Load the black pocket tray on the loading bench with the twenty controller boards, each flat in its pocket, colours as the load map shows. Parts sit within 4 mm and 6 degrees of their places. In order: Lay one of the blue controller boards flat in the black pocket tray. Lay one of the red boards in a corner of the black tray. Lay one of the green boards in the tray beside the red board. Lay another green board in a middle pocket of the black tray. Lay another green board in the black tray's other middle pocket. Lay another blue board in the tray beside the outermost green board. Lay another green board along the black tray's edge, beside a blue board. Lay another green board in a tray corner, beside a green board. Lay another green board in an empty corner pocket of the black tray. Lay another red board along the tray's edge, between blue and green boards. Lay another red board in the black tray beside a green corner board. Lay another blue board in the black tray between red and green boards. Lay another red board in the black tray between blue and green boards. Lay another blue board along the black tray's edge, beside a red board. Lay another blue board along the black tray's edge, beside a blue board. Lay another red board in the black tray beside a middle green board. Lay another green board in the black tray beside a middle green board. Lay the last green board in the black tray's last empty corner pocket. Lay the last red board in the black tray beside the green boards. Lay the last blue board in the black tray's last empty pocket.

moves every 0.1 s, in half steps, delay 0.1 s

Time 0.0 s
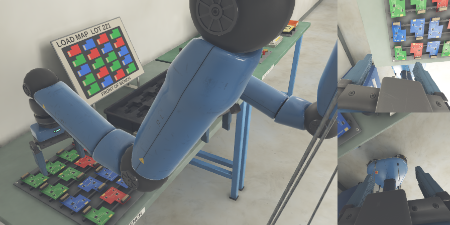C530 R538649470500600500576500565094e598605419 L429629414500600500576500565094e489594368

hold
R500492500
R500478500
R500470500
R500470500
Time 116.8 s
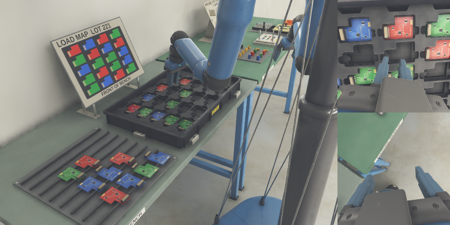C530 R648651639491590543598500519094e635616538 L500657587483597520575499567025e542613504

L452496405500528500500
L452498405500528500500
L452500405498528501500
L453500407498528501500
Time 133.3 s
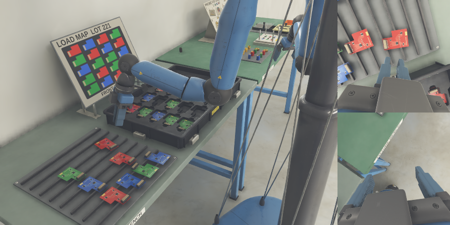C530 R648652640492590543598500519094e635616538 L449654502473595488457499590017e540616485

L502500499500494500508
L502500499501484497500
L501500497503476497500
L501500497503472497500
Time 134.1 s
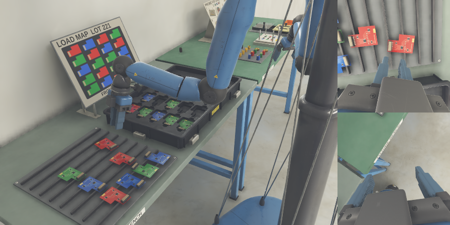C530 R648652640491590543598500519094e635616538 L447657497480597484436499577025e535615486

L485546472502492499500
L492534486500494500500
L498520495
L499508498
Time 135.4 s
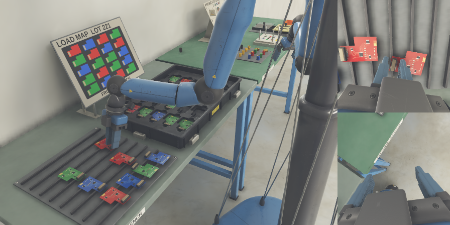C530 R648652640492590543598500519094e635616538 L444672490482597481429500571025e533614485

hold
hold
L501498502500500500475
hold
hold
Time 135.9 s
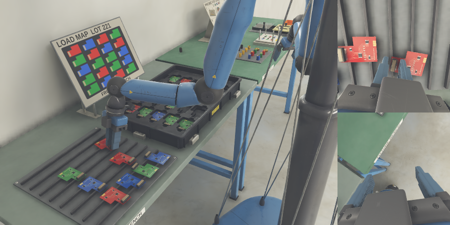C530 R648651640492590543598500519094e635616538 L444672490482597482430500571025e533614485

hold
hold
hold
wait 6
L502484499
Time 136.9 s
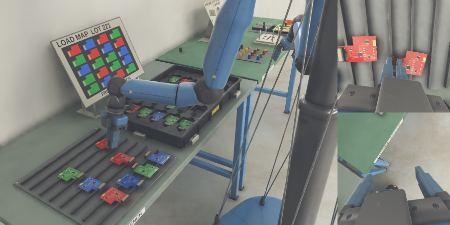C530 R648651640492590543598500519094e635616538 L444672490482597482430500571010e533614485

L503466501
L506448513500506500500
L512436527500514500500
L523440547499524503500
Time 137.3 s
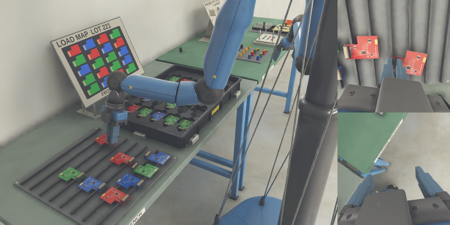C530 R648651640492590543598500519094e635616538 L444665491481597482431500572010e533614485

L532452562499534503500
L537472569498538501500
L535488570499536503500
L535496570499536503500
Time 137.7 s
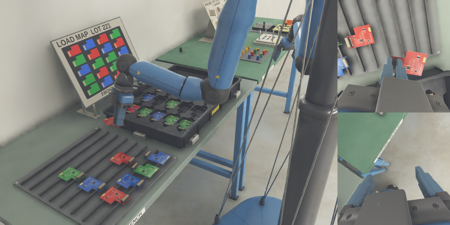C530 R648652640492590543598500519094e635616538 L451655504476596486450500586010e538615486

L535498570501538502500
L535500570501538502500
L536500572501538502500
L536498572502538504500
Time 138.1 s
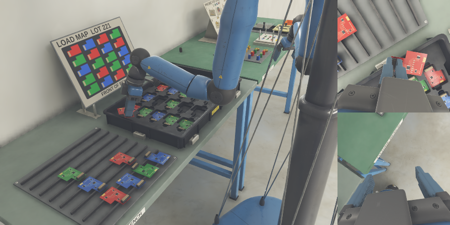C530 R648651640492590543598500519094e635616538 L458654520471595493476500597010e544616486

L537500569502536504500
L537500569501536502500
L538500571501538502500
L538504571502538504500
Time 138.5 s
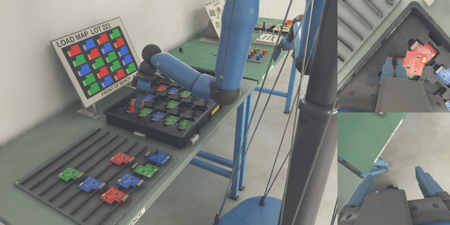C530 R648652640492590543598500519094e635616538 L466654535468595502505500600010e546616486

L538508571503536503500
L538512571503536501500
L537518569501536502500
L534524562503534501500
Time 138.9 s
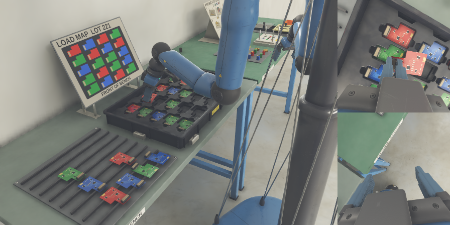C530 R648651640492590543598500519094e635616538 L475656551468594512533499595010e547616487

L529526551503528501500
L520524535503520501500
L514520522503512501500
L507512510500506500500
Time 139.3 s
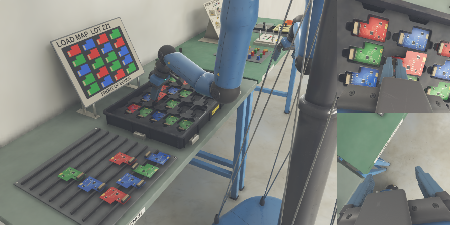C530 R648652640492590543598500519094e635616538 L481662563470593520552499585010e547616488

L503504503500502500500
hold
hold
L499508498
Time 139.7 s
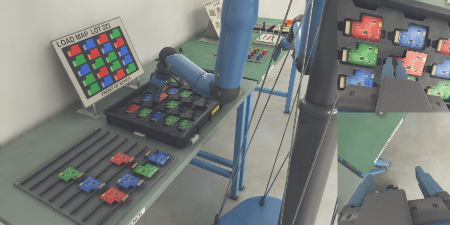C530 R648651640492590543598500519094e635616538 L482663564470593521554498584010e547616488

L501514497
L501512497
L501508497
L503506497
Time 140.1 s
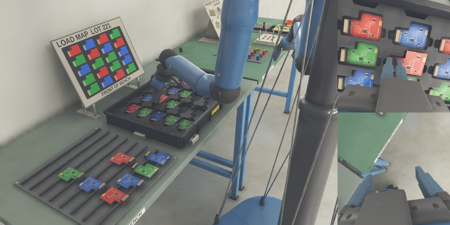C530 R648652640492590543598500519094e635616538 L482666564470593521554498584010e547616488

L504508498497500499500
L500512500492500491500
L498516501486500482510
L498510501490502487507
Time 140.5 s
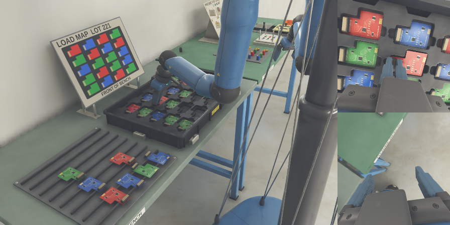C530 R648651640491590543598500519094e635616538 L482668564473594518554499584010e546616489

hold
L499498498500500500500
hold
hold
